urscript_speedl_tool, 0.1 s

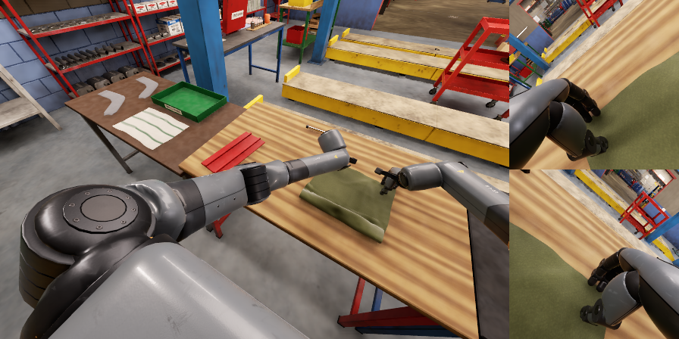R 514 603 424, 1 100 2, 59 -2 80, 33, tips 16 22 124, 26 72 124, 6 72 124, -15 72 121. L 336 603 553, 2 100 2, -59 3 -80, 34, tips 16 -22 123, 26 -72 125, 6 -72 125, -13 -40 67. Base. Camera 621, 0 76 65, 100 0 0

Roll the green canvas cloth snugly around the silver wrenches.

speedl(in_tool([0.000, 0.000, 0.000, 0.00, 0.00, 0.00]), a=5) # right
rq_move(168) # right
set_thumb([0.003, 0.016, 0.005]) # right
set_index([0.000, -0.014, 0.000]) # right
set_middle([0.000, -0.015, 0.000]) # right
set_ring([0.000, -0.015, 0.000]) # right
speedl(in_tool([0.000, 0.000, 0.000, 0.00, 0.00, 0.00]), a=5) # left
rq_move(168) # left
set_thumb([0.007, -0.009, 0.005]) # left
set_index([0.000, 0.000, 0.000]) # left
set_middle([0.000, 0.000, 0.000]) # left
set_ring([0.000, 0.000, 0.000]) # left
set_base([0.000, 0.000, 0.00])
